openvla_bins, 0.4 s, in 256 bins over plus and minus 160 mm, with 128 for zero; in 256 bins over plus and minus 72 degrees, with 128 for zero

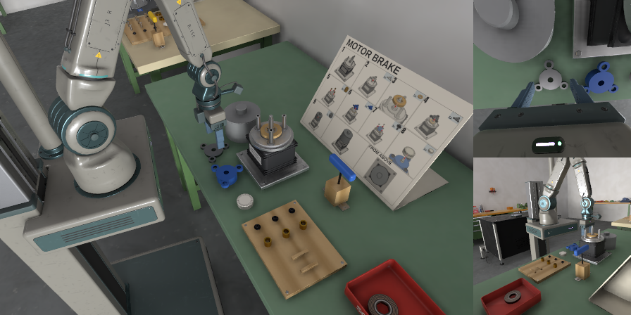R -66 -63 1041, 8 71 70, 44 60 -67, 72. Base. Camera 737, -8 -71 -70

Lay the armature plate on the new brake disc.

125 141 143 128 128 128 166 128 128 128
